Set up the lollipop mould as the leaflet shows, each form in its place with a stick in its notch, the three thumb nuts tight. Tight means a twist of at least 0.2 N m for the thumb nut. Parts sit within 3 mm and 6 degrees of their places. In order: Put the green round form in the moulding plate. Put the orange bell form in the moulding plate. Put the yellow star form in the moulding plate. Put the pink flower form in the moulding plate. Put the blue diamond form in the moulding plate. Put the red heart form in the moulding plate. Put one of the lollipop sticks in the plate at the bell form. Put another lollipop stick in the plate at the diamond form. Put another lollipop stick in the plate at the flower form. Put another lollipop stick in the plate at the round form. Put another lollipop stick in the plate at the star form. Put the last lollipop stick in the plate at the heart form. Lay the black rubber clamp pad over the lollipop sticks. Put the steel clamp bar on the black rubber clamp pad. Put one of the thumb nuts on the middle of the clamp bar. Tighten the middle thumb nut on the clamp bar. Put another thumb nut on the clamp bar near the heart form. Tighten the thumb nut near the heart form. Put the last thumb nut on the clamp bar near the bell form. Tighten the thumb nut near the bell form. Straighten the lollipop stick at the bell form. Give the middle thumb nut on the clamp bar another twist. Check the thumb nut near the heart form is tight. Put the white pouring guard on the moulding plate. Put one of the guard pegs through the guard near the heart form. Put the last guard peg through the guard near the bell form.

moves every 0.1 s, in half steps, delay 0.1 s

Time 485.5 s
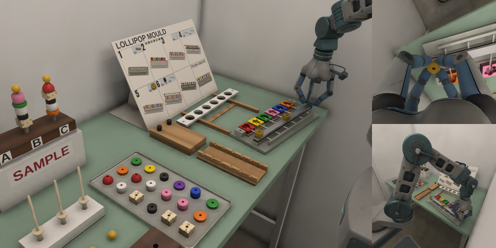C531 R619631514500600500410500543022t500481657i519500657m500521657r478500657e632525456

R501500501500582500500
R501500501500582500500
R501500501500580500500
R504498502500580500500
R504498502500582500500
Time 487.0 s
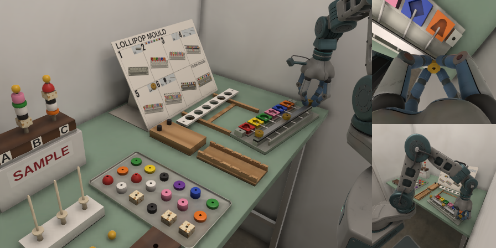C531 R619631515500600500590500543022t500480658i519500658m500521657r479500657e622525455

R503498497499580499500
R503498497499580499500
R503500497500576500500
R503500497500566500500
R503498497500554500500e501500499
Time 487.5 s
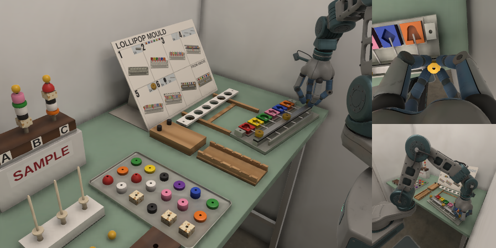C531 R619631515500600500597500475022t500480658i519500658m500521657r478500657e620526455

R503500497499542499500
R503500497499528499500
hold
hold
R502498496500500500500
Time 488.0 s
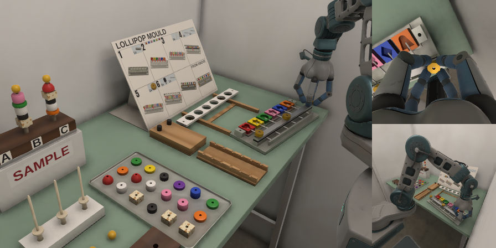C531 R619631515500600500589500454022t500480658i519500658m500521657r478500657e620526455

Ri487500493m499488495
hold
Rt500504498i494500497m500494497r506500497
Rt500499500i500500501m500500499r501500500
Rt500498500i502500500m500502500r498500500
Rt500496500i504500500m500504500r496500500
Rt500493499i508500499m500507500r493500499
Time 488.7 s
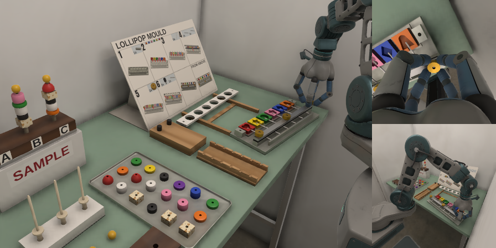C531 R619631514500600500589500454027t500477658i522500658m500523657r477500658e620525454

Rt500493499i508500499m500505500r495500500
Rt500496500i505500499
Rt500499500i501500500
hold
Rt500501500
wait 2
R500500500500480500500
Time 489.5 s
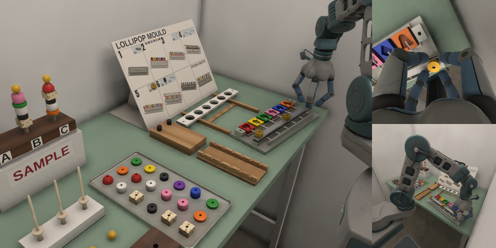C531 R619631514500600500589500454037t500472657i528500657m500528657r472500658e620525454

R500500500500460500500
R500500500500446500500
R500500500500434500500
R500500500500422500500
R500500500499410501500
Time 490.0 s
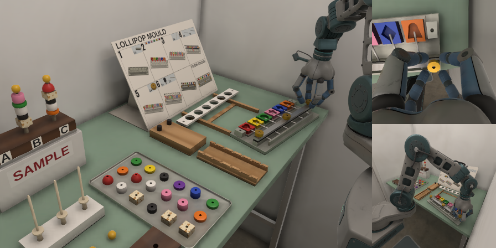C531 R619631514500600500600500506037t500472657i528500658m500528657r472500658e621525455

R500500500499400501500
R500500500500394500500
R500500500500390500500
R500498500500390500500
R500500500500390500500
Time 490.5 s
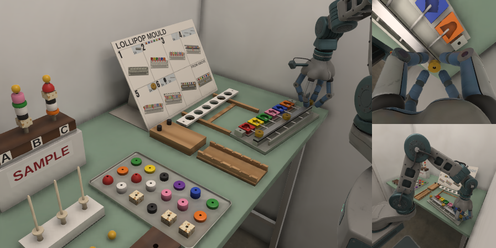C531 R619631514500600500550500586037t500472657i528500658m500528657r472500658e625525455

R500500500500390500500
R500500500500390500500
R500500500500390500500
R500500500500390500500e522502504
R499500501500390500500
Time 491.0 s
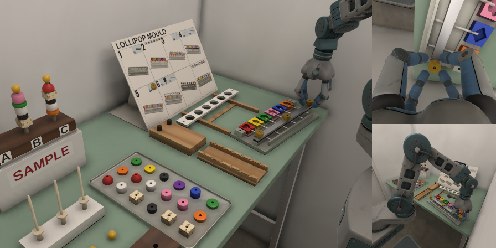C531 R619631514500600500461500592037t500472657i528500658m500528657r472500658e628525455

R500500500500390500500
R499500499500390500500
R500500500500392500500
R500500500500392500500
R500500500500394500500
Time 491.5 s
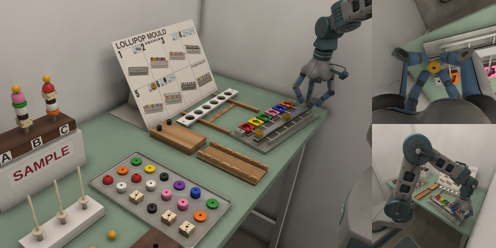C531 R619631514500600500401500515037t500472657i528500658m500528657r472500658e632525456

R500498500500398500500
R500498500500412500500
R500500500500428500500
R500500500500450500500
R500500500500470500500
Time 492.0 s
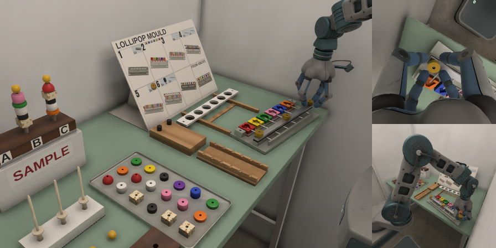C531 R619631514500600500423500436037t500472657i528500658m500528657r472500658e635526456

hold
R500500500500496500500
hold
hold
Rt500505500i495500500m500496500r505500500
hold
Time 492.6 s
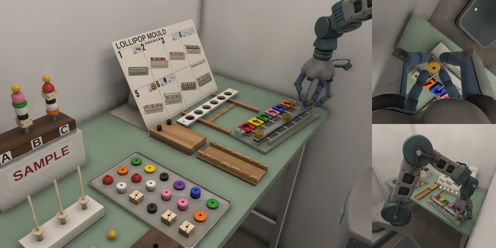C531 R619631514500600500427500432037t500472657i528500658m500528657r472500658e635526456

Rt500505500i495500500m500496500r505500500
Rt500505500i495500500m500495500r505500500
Rt500505500i495500500r505500500
Rt500505500i495500500m500496500r505500500
Rt500499500i497500500m500495500r501500500
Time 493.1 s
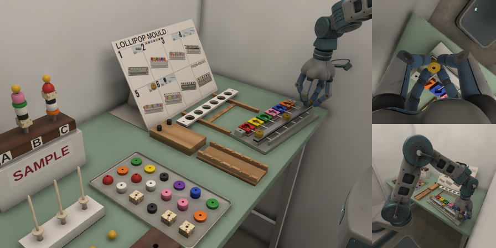C531 R619631514500600500427500432024t500479658i521500658m500522657r478500658e635526456

Rt500502499i497500498m500497499r504500498
Rt500506497i492500496m500493497r509500496
Rt500510496i488500494m500490495r513500494
Rt500509496i487500494m500489494r513500494
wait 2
R500500500500520500500
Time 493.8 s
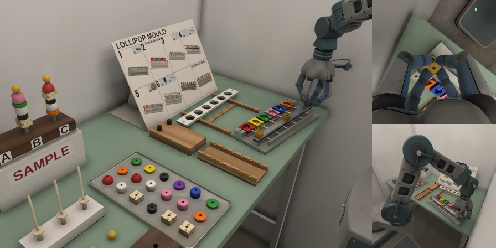C531 R619631514500600500427500432020t500481657i519500657m500520657r480500658e635526457

R500500500500540500500
R500498500500556500500
R500498500500566500500
R500498500500572500500
R500498500500578500500
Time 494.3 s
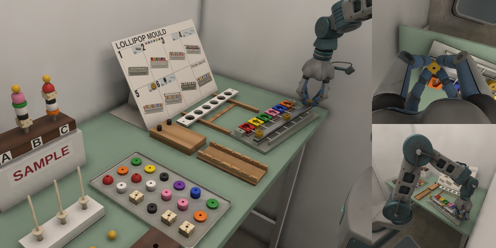C531 R619631514500600500403500477020t500481657i519500657m500520657r480500658e633526456

R500498500500580500500
R500498500500580500500
R500498500500580500500
R500498500500580500500
R500498500500580500500
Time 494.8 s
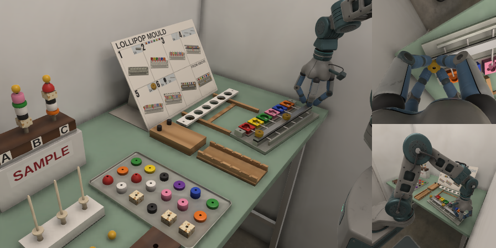C531 R619631514500600500413500550020t500481657i519500657m500520657r480500658e631525456

R500498500500580500500e496500501
R500498500500580500500
R500498500500580500500
R500498500500582500500
R500498500500582500500
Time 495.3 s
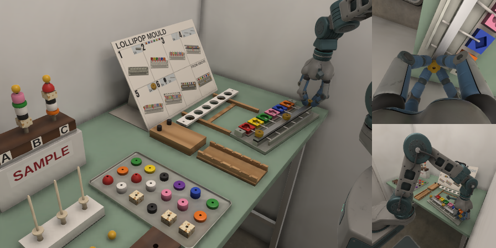C531 R619631514500600500463500593020t500481657i519500657m500520657r480500658e629525456

R501498499500580500500
R501498499500580500500
R501498499500580500500
R501498499500580500500
R501498499500580500500
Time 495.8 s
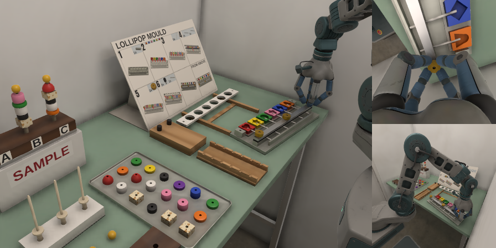C531 R619631514500600500537500593020t500481657i519500657m500520657r480500658e626525455

R503498500500580500500
R503498500500582500500
R501498499500582500500
R503498497500580500500
R503498497500580500500
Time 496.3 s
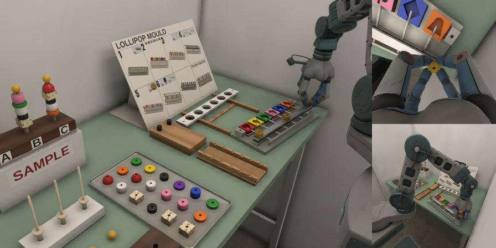C531 R619631514500600500590500543020t500481657i519500657m500520657r480500658e623525455

R503498497500580500500
R503498497499578499500
R503498497499572499500
R503498497500562500500
R503498497500548500500
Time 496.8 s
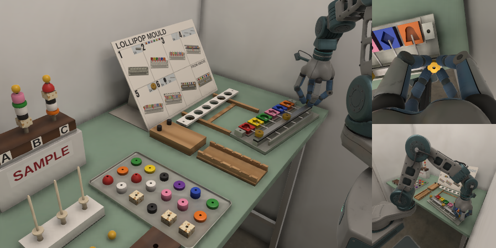C531 R619631514500600500595500470020t500481657i519500657m500520657r480500658e620525455

R503498497500534500500
R500498497499518499500
hold
R500498497500500500500
hold
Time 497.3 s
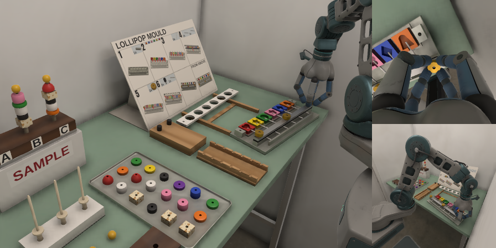C531 R619631514500600500589500454020t500481657i519500657m500520657r480500658e619526455

Ri488499494r512499494
Rt500506498i491499496m500492497r509499496
Rt500502499i497500499m500497499r503500499
Rt500499500i501500500m500501500r499500500
Rt500497500i503500500m500503500r497500500
Rt500495500i505500500m500505500r495500500
R501500499t500492499i507500499m500508500r493500499
Rt500494499m500505500
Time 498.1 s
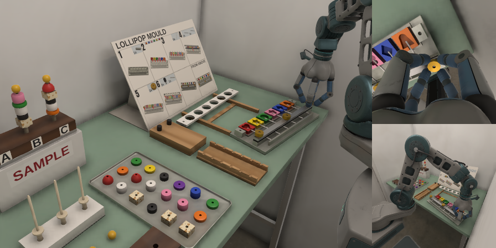C531 R619631514500600500589500454032t500475658i525500658m500525657r475500658e619525454

Rt500497500i503500500r497500500
hold
hold
R500500500500482500500e508500500
R500500500500462500500
R500500500500444500500
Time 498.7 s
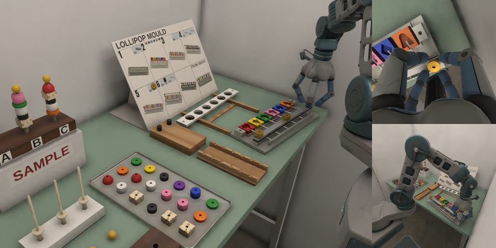C531 R619631514500600500593500463037t500472658i528500658m500528657r472500658e620526454

R497500500500434500500
R500500500500422500500
R501498501500410500500
R500498500500400500500
R499500499500394500500
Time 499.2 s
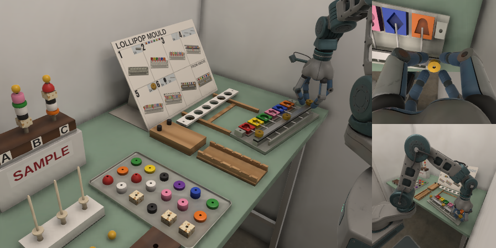C531 R619631514500600500594500533037t500472658i528500658m500528657r472500658e622525455

R500500500500390500500
R501500501500390500500
R500500500500390500500
R500500500500390500500
R500500500500390500500e521500505
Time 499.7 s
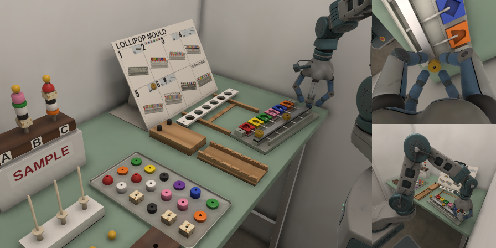C531 R619631514500600500522500598037t500472658i528500658m500528657r472500658e626525455

R500500500500390500500
R500500500500390500500
R499500501500390500500
R500500500499390499500
R500500500500390500500
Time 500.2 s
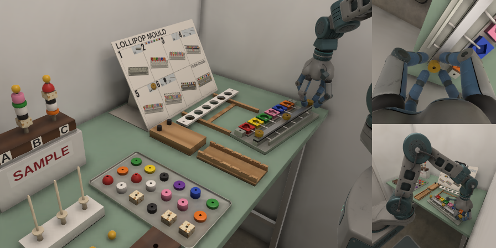C531 R619631514500600500435500576037t500472658i528500658m500528657r472500658e630525456

R500500500500392500500
R500500500500392500500
R500500500500394500500
R500498500500398500500
R500498500500412500500
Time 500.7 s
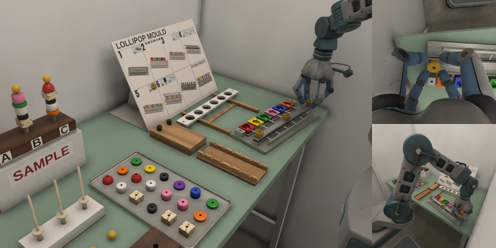C531 R619631514500600500401500486037t500472658i528500658m500528657r472500658e633526456

R500500500500428500500
R500500500500450500500
R500500500500470500500
hold
R500500500500496500500
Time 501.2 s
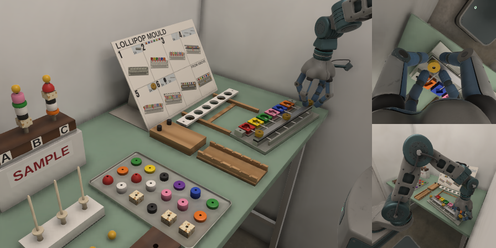C531 R619631514500600500426500433037t500472658i528500658m500528657r472500658e635526457

hold
hold
Rt500505500i495500500m500496500r505500500
hold
Rt500505500i494500500m500496500r505500500
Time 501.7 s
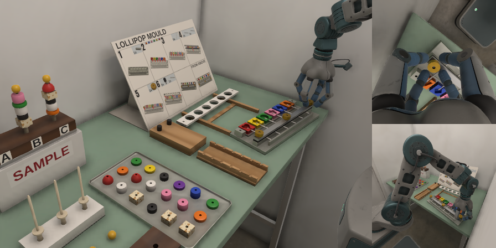C531 R619631514500600500427500432031t500475658i525500658m500525657r475500658e635526457

Rt500505500i494500500m500496500r505500500
Rt500505500i494500500m500496500r505500500
Rt500505500i494500500m500496501r501500500
Rt500500499i500500499m500498500
Rt500504498i494500497m500496498r507500497
Rt500507496i489500494m500491495r512500494
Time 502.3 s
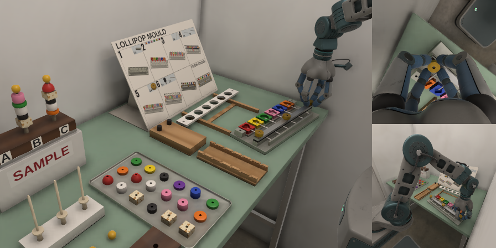C531 R619631514500600500427500432024t500479658i521500659m500522658r478500658e635526456

Rt500508496i488500494m500490495r513500494
Ri488500495
R500498500500504500500i488500495
R500498500500520500500t500507497m500490495
R499498499500538500500i488500494r513500494
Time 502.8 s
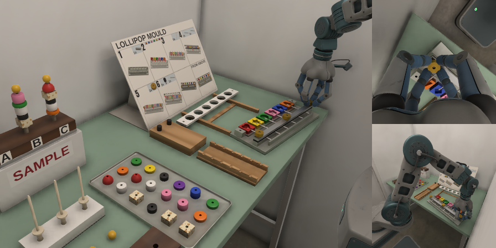C531 R619631514500600500425500434022t500480657i520500658m500521657r479500657e635526457

R499498499501554499500
R500498500501566499500t500508497i487500494
R500498500500574500500m500490495
R500498500500578500500e499500499
R500498500500580500500
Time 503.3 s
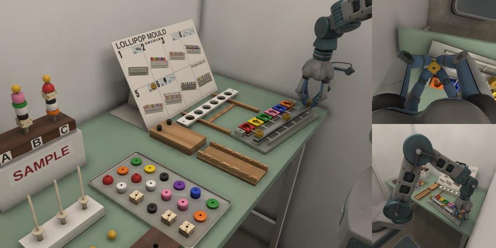C531 R619631514500600500402500478021t500480657i519500657m500520657r479500657e633526456

R500498500500580500500
R500498500500580500500
R500498500500580500500
R500498500500580500500
R500498500500580500500
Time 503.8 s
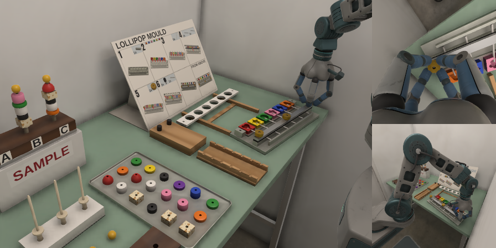C531 R619631514500600500413500550021t500480657i520500658m500521657r479500657e631525456

R500498500500580500500
R500498500500580500500
R500498500500580500500
R500498500500580500500
R500498500500582500500
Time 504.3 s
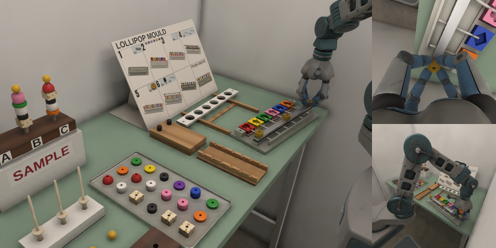C531 R619631514500600500477500597021t500480657i520500658m500521657r479500657e628525456

R501498499500582500500
R501498499501580499500
R501498499501580499500
R501498499500580500500
R501498499500580500500
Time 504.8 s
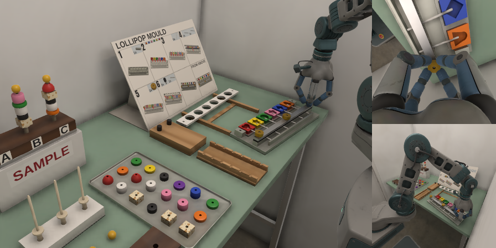C531 R619631514500600500550500586021t500480657i520500658m500521657r480500657e624525455

R501498499500580500500
R501498499500580500500
R501498499500580500500
R501498499500582500500
R503498497500582500500e497500500
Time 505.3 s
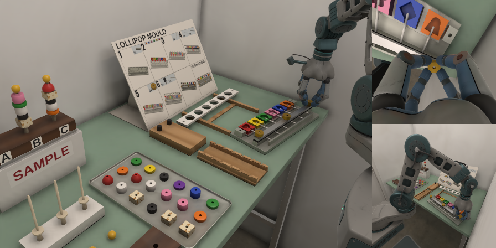C531 R619631514500600500593500536021t500480657i520500658m500521657r480500657e622525455

R500498497500578500500
R500498497500570500500
R500498497499560499500
R500498497499548499500
R501498499500534500500
